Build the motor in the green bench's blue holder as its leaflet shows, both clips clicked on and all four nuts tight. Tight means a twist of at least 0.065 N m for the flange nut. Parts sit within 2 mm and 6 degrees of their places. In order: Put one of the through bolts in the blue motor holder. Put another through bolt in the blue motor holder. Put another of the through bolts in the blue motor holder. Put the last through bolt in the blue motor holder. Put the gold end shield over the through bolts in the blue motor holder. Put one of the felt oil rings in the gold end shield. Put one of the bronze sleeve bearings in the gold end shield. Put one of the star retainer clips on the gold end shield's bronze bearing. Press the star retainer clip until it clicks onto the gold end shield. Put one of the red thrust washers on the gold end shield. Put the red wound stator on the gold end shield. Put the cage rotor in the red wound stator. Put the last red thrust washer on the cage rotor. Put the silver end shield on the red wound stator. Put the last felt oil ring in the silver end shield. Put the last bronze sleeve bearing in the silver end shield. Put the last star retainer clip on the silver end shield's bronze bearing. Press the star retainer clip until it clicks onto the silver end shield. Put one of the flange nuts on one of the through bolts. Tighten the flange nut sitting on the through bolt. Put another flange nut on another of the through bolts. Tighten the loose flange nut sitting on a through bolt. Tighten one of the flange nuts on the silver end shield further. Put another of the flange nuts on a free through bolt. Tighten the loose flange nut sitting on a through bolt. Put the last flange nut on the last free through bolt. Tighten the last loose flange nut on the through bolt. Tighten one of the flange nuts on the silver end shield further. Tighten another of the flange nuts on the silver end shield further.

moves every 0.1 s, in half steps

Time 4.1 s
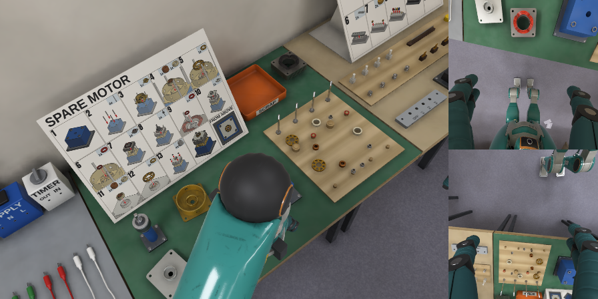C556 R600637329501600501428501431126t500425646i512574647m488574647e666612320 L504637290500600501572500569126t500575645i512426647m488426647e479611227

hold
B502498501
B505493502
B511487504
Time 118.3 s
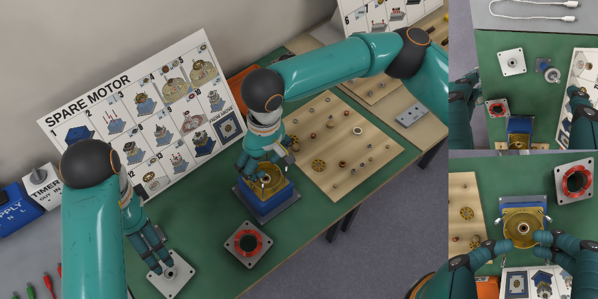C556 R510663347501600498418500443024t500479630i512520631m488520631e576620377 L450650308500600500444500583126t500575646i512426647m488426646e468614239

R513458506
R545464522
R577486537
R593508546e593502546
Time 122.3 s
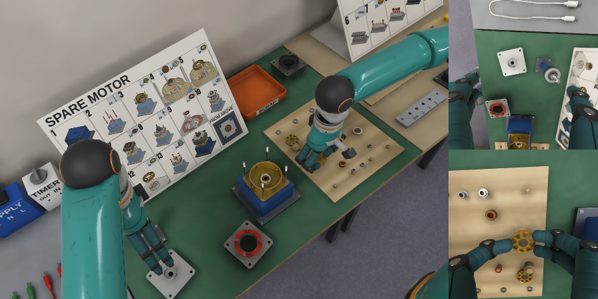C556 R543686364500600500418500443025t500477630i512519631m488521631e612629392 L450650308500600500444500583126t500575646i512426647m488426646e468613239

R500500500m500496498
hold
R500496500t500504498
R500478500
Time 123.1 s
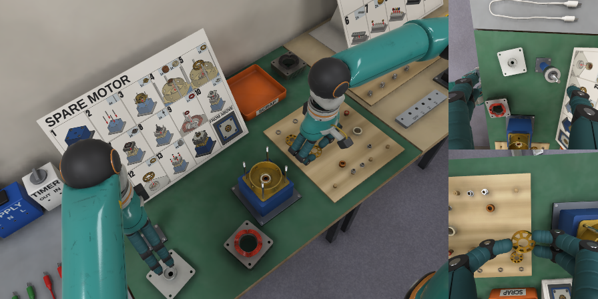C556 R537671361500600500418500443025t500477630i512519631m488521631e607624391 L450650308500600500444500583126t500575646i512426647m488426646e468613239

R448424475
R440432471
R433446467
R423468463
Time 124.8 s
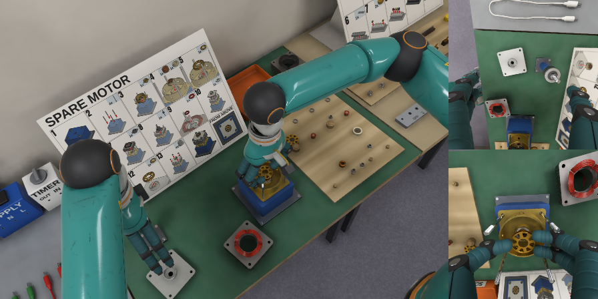C556 R510670347500600501418500442025t500477630i512519631m488521631e576622378 L450650308500600500444500583126t500575646i512426647m488426646e468613239

R501518501
R500518500
R500512500
R500506500
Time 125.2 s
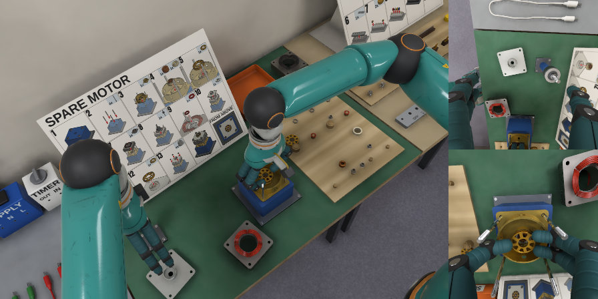C556 R510673347500600501418500443025t500477630i512519631m488521631e576624378 L450650308500600500444500583126t500575646i512426647m488426646e468613239

hold
hold
Rt500503499i500498500
Rt500501500i500499500m500499500
Rt500499500i500501500m500501500
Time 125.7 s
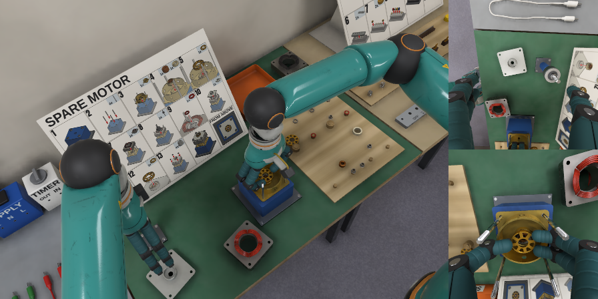C556 R510673347500600501418500443025t500477630i512519631m488521631e576624379 L450650308500600500444500583126t500575646i512426647m488426646e468613239

Rt500498500i500503500m500503500
Rt500496500i500504500m500504500
hold
hold
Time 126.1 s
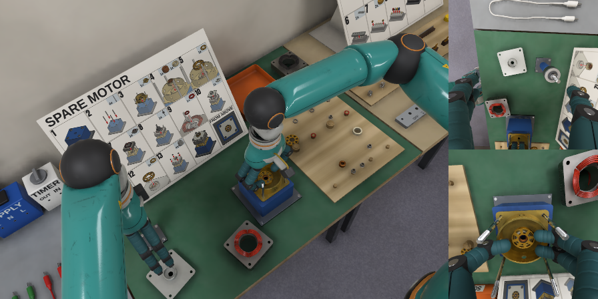C556 R510673347500600501418500443031t500474630i512522631m488524631e576624379 L450650308500600500444500583126t500575646i512426647m488426646e468613239

Rt500498500
R500498500i500501500
R500488500m500501500
R500474500i500502500
R500460500t500501500m500500499
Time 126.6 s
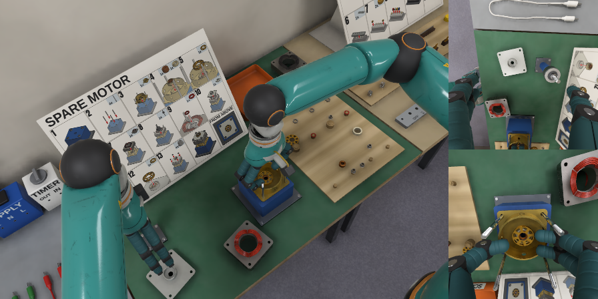C556 R510670347500600501418500443034t500473630i512523631m488525631e576623378 L450650308500600500444500583126t500575646i512426647m488426646e468613239

R500454500t500502500m500499500
R499468499
Ri500500499
R500500500
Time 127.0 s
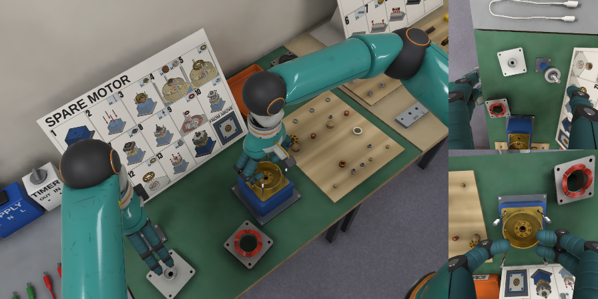C556 R510664347500600501418500443032t500475630i512524631m488524631e576620377 L450650308500600500444500583126t500575646i512426647m488426646e468613239

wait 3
Rt500498502i500502502m500502502
Rt500489510i500512511m500512510
Rt500471517i500530517m500530516
Rt500462514i500537514m500538514
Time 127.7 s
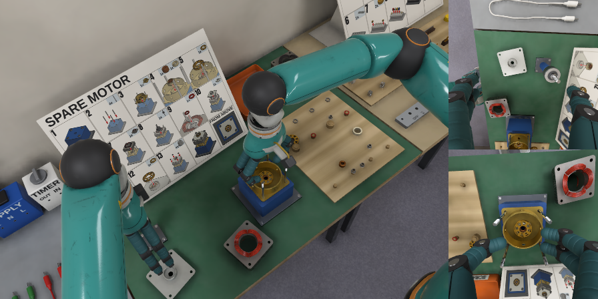C556 R510664347500600501418500443057t500463640i512538642m488537642e576620377 L450650308500600500444500583126t500575646i512426647m488426646e468613239

Rt500466506i500532506m500533506
Rt500477499
Rt500488498i500511498m500511498
Ri500506499
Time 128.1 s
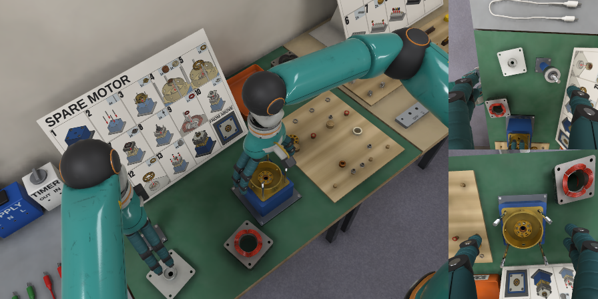C556 R510664347500600501418500443126t500427646i512570647m488570647e576620377 L450650308500600500444500583126t500575646i512426647m488426646e468613239

hold
Rt500511500i500491500m500492500
R500502500t500513500i500488500m500488500
R500504500t500511500i500489500m500489500
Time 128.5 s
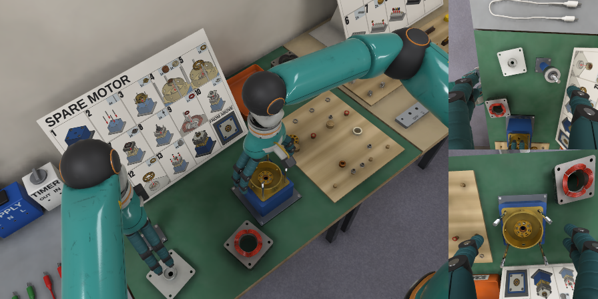C556 R510664347500600501418500443114t500434646i512565647m488565647e576620377 L450650308500600500444500583126t500575646i512426647m488426646e468613239

R501506501t500508499i500490499m500489499
Rt500506500i500489500m500489500
R500504500t500506500i500489500m500489500
R500504500t500506500i500488500m500488500
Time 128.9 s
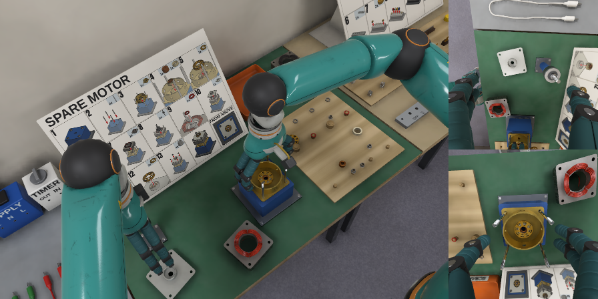C556 R510665347500600500418500443092t500443646i512552647m488552647e576620378 L450650308500600500444500583126t500575646i512426647m488426646e468613239

R500504500t500507500i500489500m500488500
R501504501t500508500i500489500m500488500
Rt500508500i500488500m500488500
R500504500t500509500i500488500m500488500
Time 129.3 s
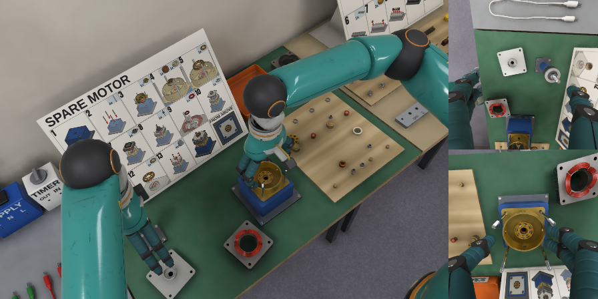C556 R510666347500600500418500443070t500451646i512539647m488538647e577621378 L450650308500600500444500583126t500575646i512426647m488426646e468613239

R499504501t500509500i500488500m500488500
R500504500t500509500i500488500m500488500
R501504501t500511500i500487500m500488500
Rt500512500i500487500m500488500
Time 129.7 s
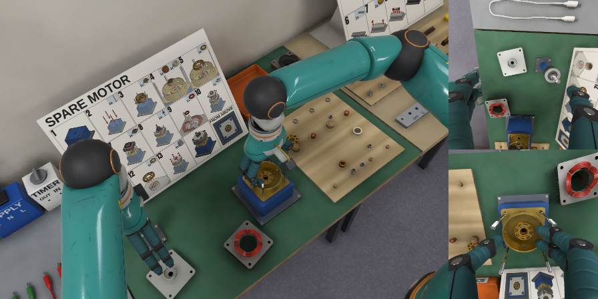C556 R510667347500600501418500443044t500463646i512525647m488524647e577621378 L450650308500600500444500583126t500575646i512426647m488426646e468613239

Rt500512500i500487500m500488500
R500506500t500513500i500494500m500494500
R500518500t500513500i500495500m500495500
R500524500t500513500
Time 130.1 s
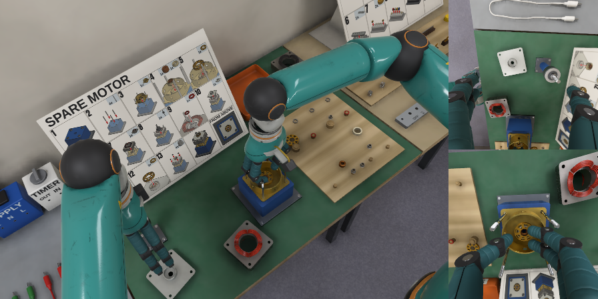C556 R510668348500600501418500443019t500478646i512514647m488514647e577622378 L450650308500600500444500583126t500575646i512426647m488426646e468613239

R500518500t500508497i500492497m500492497
R499512499t500504499i500499499m500499499e500500500
R500510500t500502500m500501500e500498500
R500508500i500503501
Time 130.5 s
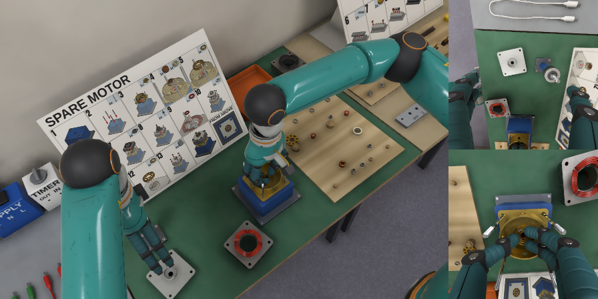C556 R510671347500600501418500443006t500486645i512510645m488510645e577623379 L450650308500600500444500583126t500575646i512426647m488426646e468613239

R500508500499500499500t500502499i500499500m500499500
R500506500t500505498i500496500m500496500
Rt500506497i500496499m500496499
Rt500507497i500496499m500496499
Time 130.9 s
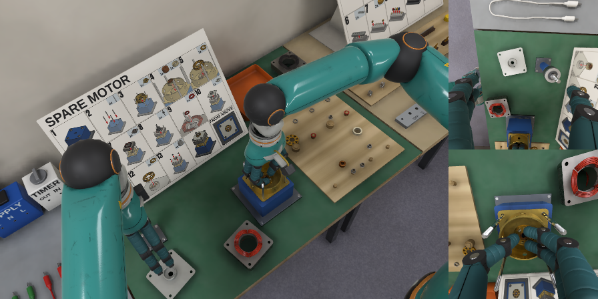C556 R510671347500600500418500443005t500486645i512508645m488509645e577623379 L450650308500600500444500583126t500575646i512426647m488426646e468613239

Rt500508497i500496499m500496499
Rt500506498i500498500m500498500
R499500499t500504498i500501500
R499490499t500501499i500502501m500501501
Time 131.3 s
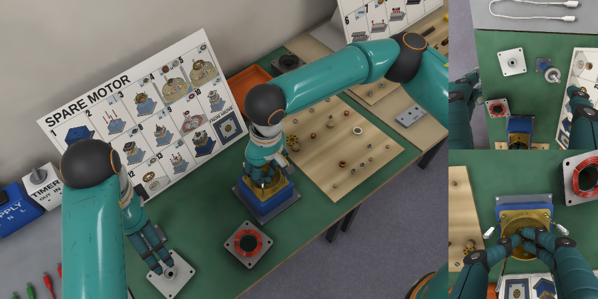C556 R510672348500600500418500443001t500488644i512505644m488506645e577623379 L451650308500600500444500583126t500575646i512426647m488426646e468613239

R499478499t500500499i500504501m500503501
R500472500t500495501i500509502m500508502
R500474500t500488502i500515502m500515502
R500474500t500486502i500516501m500516501
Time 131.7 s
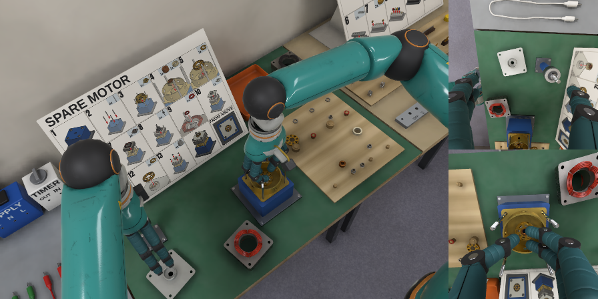C556 R510667347500600500418500443012t500484645i512514646m488513646e577621378 L450650308500600500444500583126t500575646i512426647m488426646e468613239

R500478500
Rt500495500
hold
hold
hold
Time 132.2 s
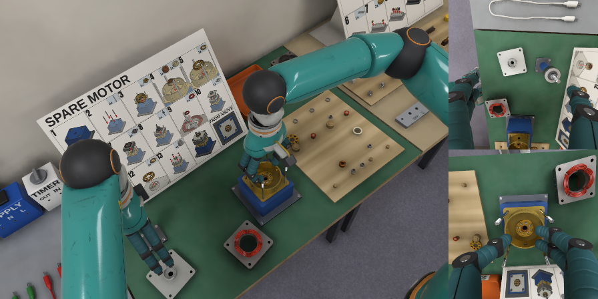C556 R510664347500600500418500443033t500474645i512525647m488525647e576620378 L450650308500600500444500583126t500575646i512426647m488426646e468613239

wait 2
Rt500494502i500506502m500506502
Rt500479505i500521504m500521504
Rt500464503i500535502m500537502
Rt500459498i500536499m500539498
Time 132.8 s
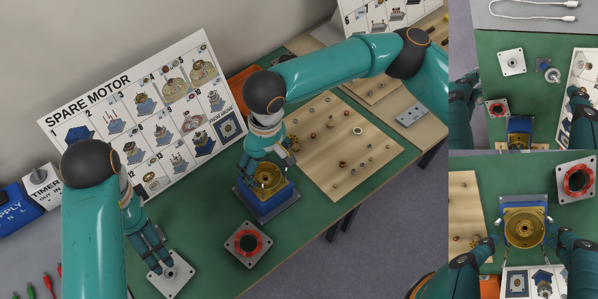C556 R510664347500600500418500443086t500447650i512550651m488551651e576620378 L450650308500600500444500583126t500575646i512426647m488426646e468613239

Rt500472496i500530496m500529496
Rt500484496m500516497
Rm500507498
hold
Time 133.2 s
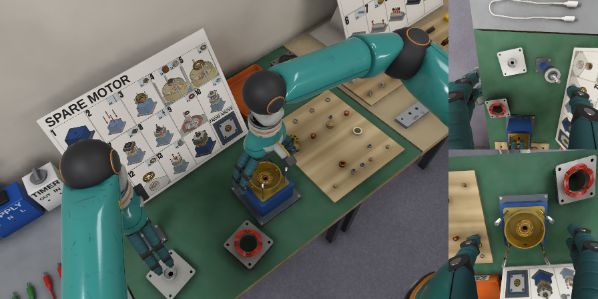C556 R510664347500600500418500443126t500425646i512573647m488573647e576620378 L450650308500600500444500583126t500575646i512426647m488426646e468613239

R500498500t500503500i500497500m500497500
R503478503t500512500i500488500m500489500
R505458507m500488500
R511462512t500510499i500490499m500490499
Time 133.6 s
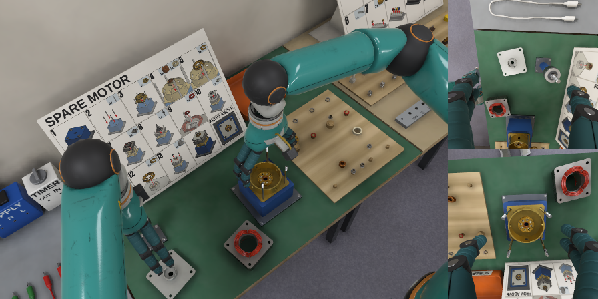C556 R511658348500600500418500443108t500436646i512562647m488562647e577618377 L450650308500600500444500583126t500575646i512426647m488426646e468613239

R515482516t500507499i500490499m500490499
R518496522t500506500i500489500m500489500
R520500526t500505500i500488500m500488500
R520500526t500506500i500488497m500488498e526492513
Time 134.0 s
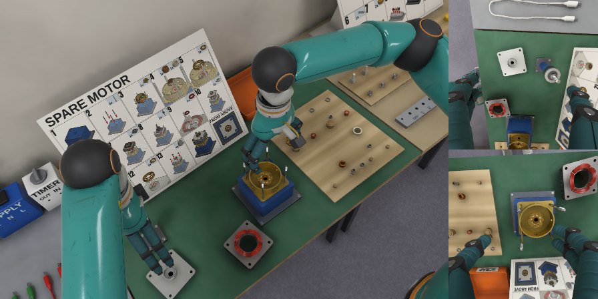C556 R515657353500600500418500442088t500444646i512549647m488549647e581617380 L450650308500600500444500583126t500575646i512426647m488426646e468613239

R521500524t500508500i500488493m500488494e526494513
R521498524t500508500i500487487m500487488
R521502527t500509498i500488487m500488486
R520500526t500509495i500489491m500489490
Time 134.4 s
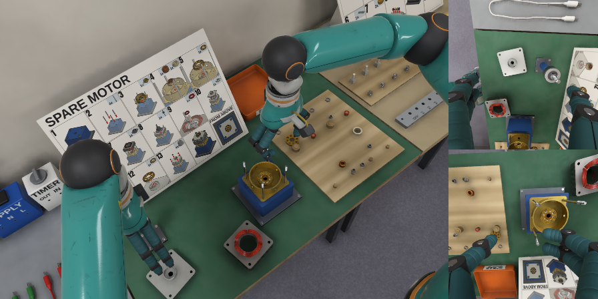C556 R519657359500600500418500443060t500454645i512532633m488532633e587617383 L450650308500600500444500583126t500575646i512426647m488426646e468613239

R521502524t500509491i500490496m500490495
R521502524t500510488i500491499m500491499
R520506526t500511489i500488500m500488500
R526518534t500510493i500495500m500493500
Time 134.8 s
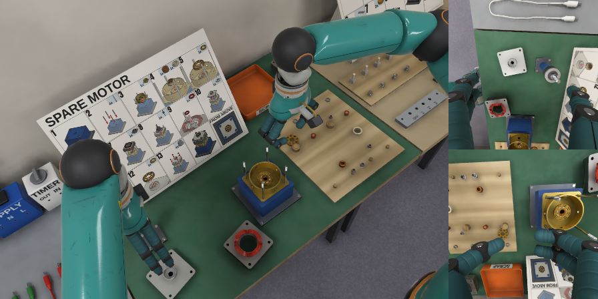C556 R524658364500600500418500442035t500468632i512520631m488520631e592618385 L450650308500600500444500583126t500575646i512426647m488426646e468613239

R536534543t500507497i500495500m500495500
R544554553500502500500t500506499i500496500m500496500
R550572558t500505500e566526522
R552582562t500508500
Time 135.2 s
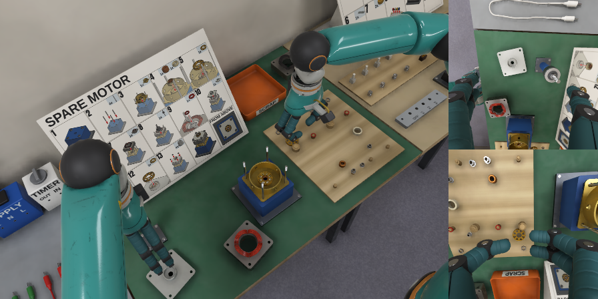C556 R534671376500600500418500443023t500475630i512516631m488516631e604623390 L450650308500600500444500583126t500575646i512426647m488426646e468613239

R550580561
R544570553t500506500
R536554540t500505500
R520532523t500502499i500498499m500498499
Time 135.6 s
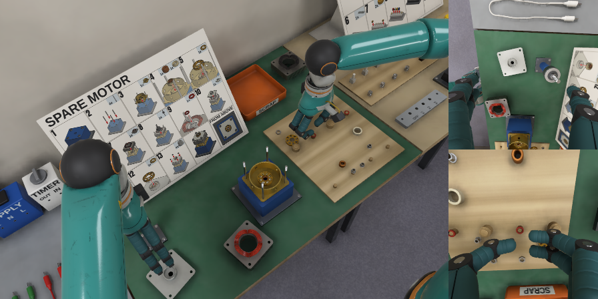C556 R542685387500600500418500443015t500483630i512515631m488515631e616628392 L450650308500600500444500583126t500575646i512426647m488426646e468613239

R506510508t500502500i500500499m500500499
Rt500501500
Rt500501500i500501500m500501500
R500500500500496500500
R500500497500474500500
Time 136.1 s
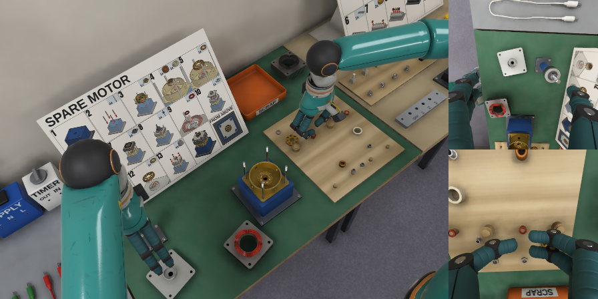C556 R542685387500600500418500442014t500484630i512515630m488515630e617629392 L450650308500600500444500583126t500575646i512426647m488426646e468613239

R498500496500446500500
R497500495500432500500
R497500495500430500500e500496500
R498500496500430500500
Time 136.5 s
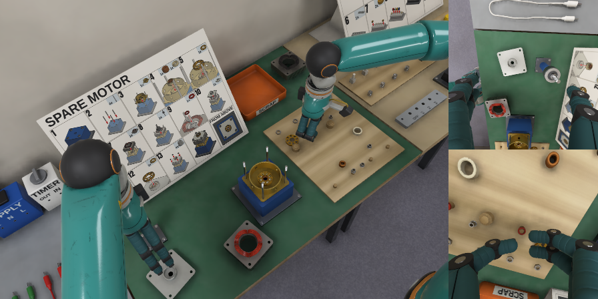C556 R542685386500600500452500412014t500484630i512515630m488515630e616629392 L450650308500600500444500583126t500575646i512426647m488426646e468613239

R498500496500434500500
R498500496500456500500
hold
R500500500
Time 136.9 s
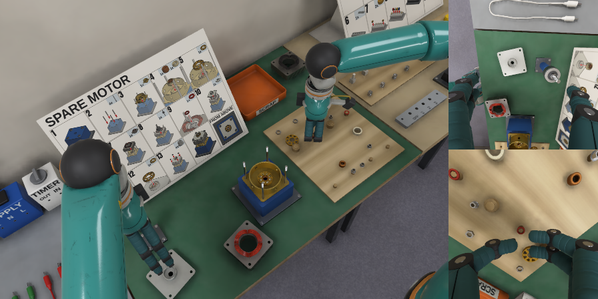C556 R542685385500600500483500401014t500484630i512515630m488515630e616630392 L450650308500600500444500583126t500575646i512426647m488426646e468613239

hold
hold
R500510503
R502520507
R502522504
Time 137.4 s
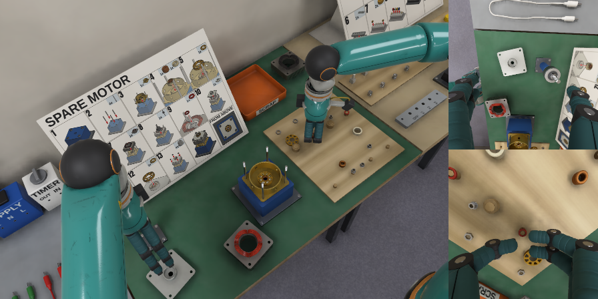C556 R542688386500600500483500402014t500484630i512515630m488515630e616630393 L450650308500600500444500583126t500575646i512426647m488426646e468613239

R501518501
R500516500
R500516500
R500510500
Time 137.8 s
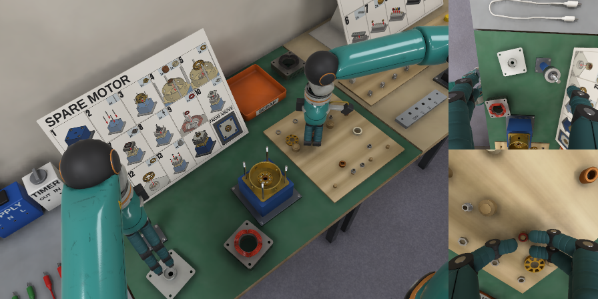C556 R542691386500600500482500402014t500484630i512515630m488515630e616632393 L450650308500600500444500583126t500575646i512426647m488426646e468613239

R500504500
hold
Rt500505500i500496501m500496501
hold
Rt500505500i500495500m500495500
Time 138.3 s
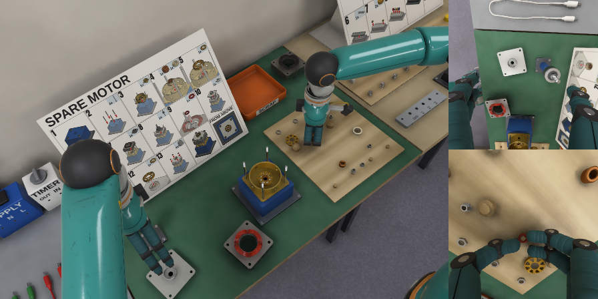C556 R542691386500600500482500402007t500488630i512512631m488512631e616632393 L450650308500600500444500583126t500575646i512426647m488426646e468613239

Rt500504500i500494500m500494500
Rt500499499i500499499m500494499
Rm500495500
Rt500502498i500497498m500500499
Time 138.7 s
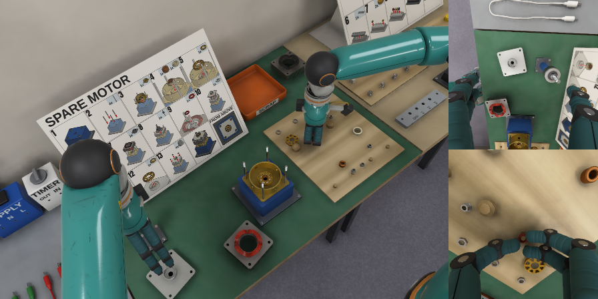C556 R542691386500600500482500402004t500487629i512511631m488506631e616632393 L450650308500600500444500583126t500575646i512426647m488426646e468613239

Rm500501499
R500496500i500497499
R500490500i500496498
R500486500
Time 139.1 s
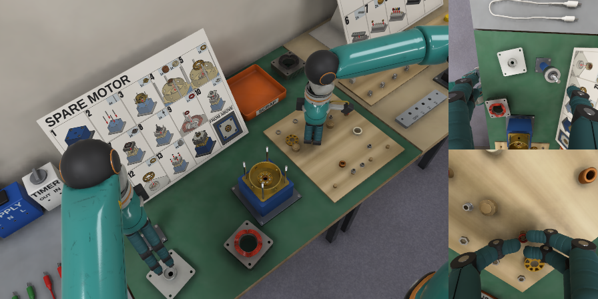C556 R542690386500600500482500402004t500488630i512512632m488507630e616632393 L450650308500600500444500583126t500575646i512426647m488426646e468613239

R500484500
R500482500
R500476500
R500478500
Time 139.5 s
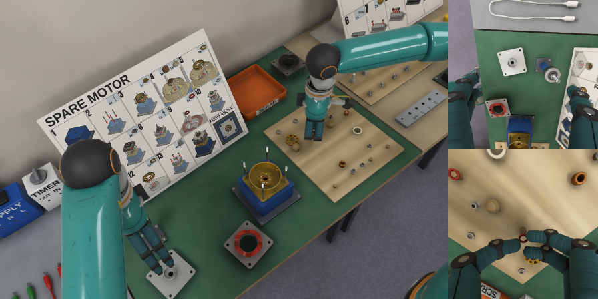C556 R542686386500600500482500402004t500488630i512512632m488507630e616630393 L450650308500600500444500583126t500575646i512426647m488426646e468613239

R499486501
hold
R500500500
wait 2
R485480484500510500500
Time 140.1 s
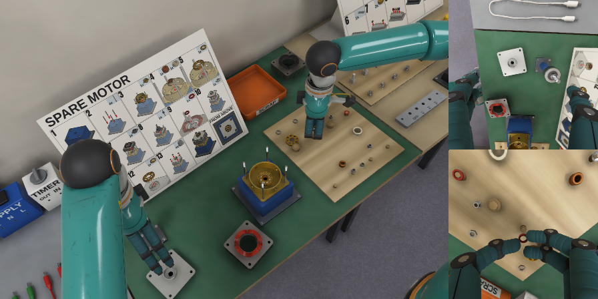C556 R542685386500600500483500402004t500488630i512512632m488507630e616630392 L450650308500600500444500583126t500575646i512426647m488426646e468613239

R470458468500520500500e464478495
R458440454500526500500
R453430445500530500500
R450428442500532500500
